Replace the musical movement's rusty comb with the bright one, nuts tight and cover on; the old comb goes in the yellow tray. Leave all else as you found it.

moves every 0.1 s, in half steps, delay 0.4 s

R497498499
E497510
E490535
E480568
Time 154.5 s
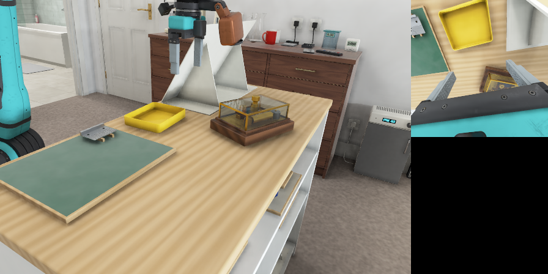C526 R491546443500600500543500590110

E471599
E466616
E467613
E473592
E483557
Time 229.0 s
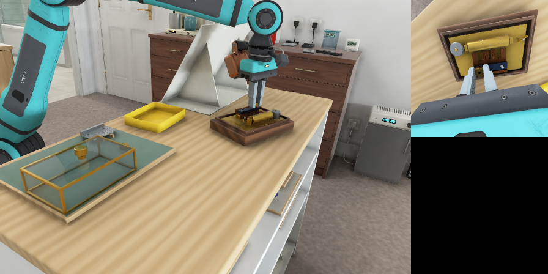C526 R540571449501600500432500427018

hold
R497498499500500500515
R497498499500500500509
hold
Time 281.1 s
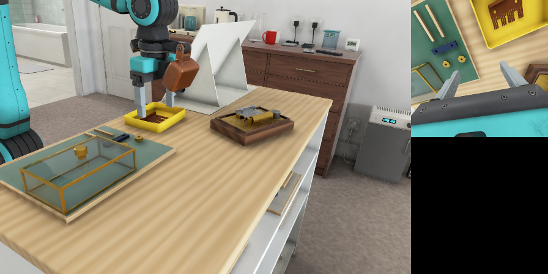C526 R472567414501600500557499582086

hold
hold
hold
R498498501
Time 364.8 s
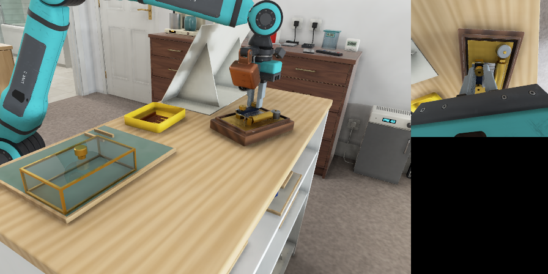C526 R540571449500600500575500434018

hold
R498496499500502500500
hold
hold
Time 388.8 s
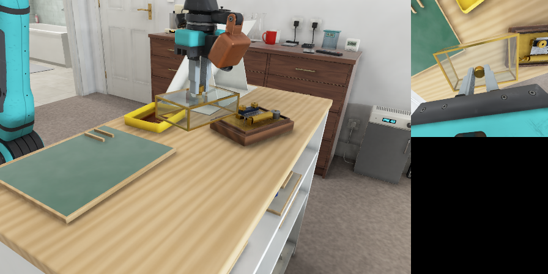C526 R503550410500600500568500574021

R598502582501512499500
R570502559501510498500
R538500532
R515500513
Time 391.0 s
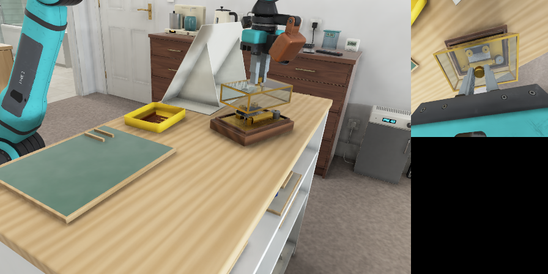C526 R538552441500600500578500563021

R500542500
R497532497
R495522496
R495518496
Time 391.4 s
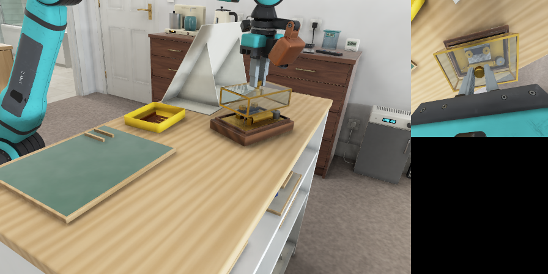C526 R538555441500600500577500563021

R497516497
R498516499
R497512500
hold
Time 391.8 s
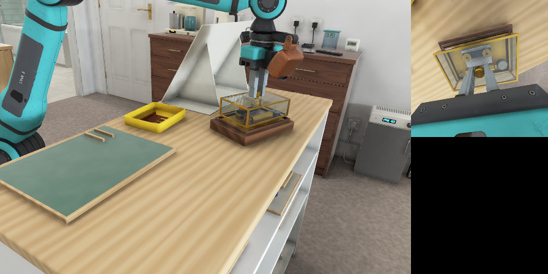C526 R539562441500600500577500563021

hold
hold
R498504499500500500519
hold
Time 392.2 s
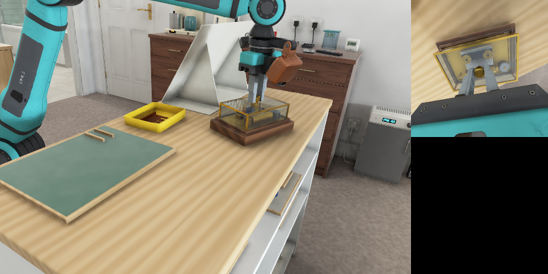C526 R538565441500600500577500563021

hold
hold
R496488499
R497478500
R493452499
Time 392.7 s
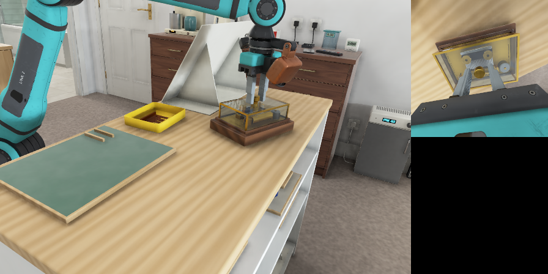C526 R539565441500600500577500563040

R489418501
R469396503
R441390506
R428412508
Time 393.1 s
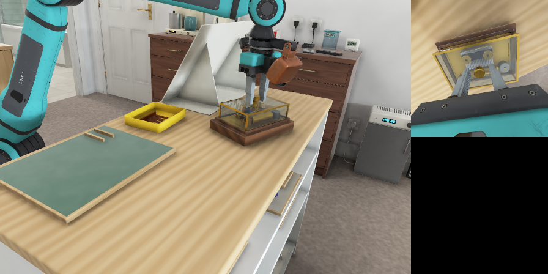C526 R538565441500600500577500563040

R434444508
R458474507
R478492505
hold
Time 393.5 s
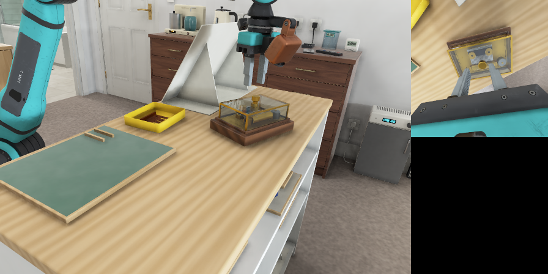C526 R535551441500600500577500563040

R494498501
hold
hold
hold
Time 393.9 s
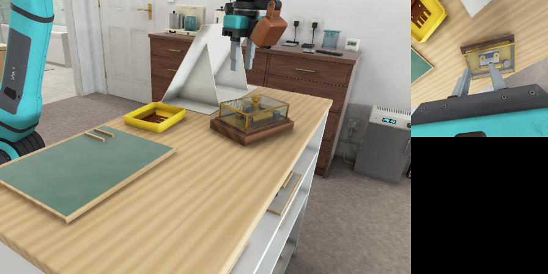C526 R526544442500600500577500563040

hold
hold
hold
hold
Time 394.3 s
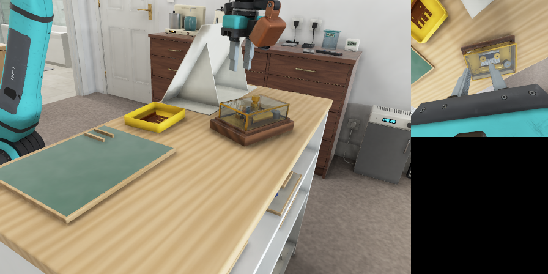C526 R526544443500600500577500563040

hold
hold
hold
hold
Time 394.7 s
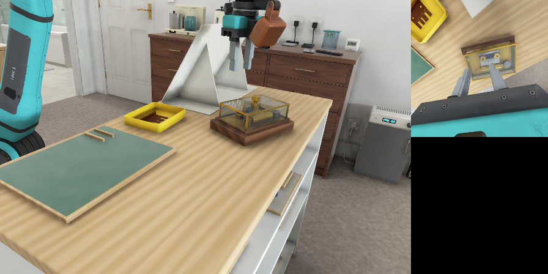C526 R526544443500600500577500563040

done
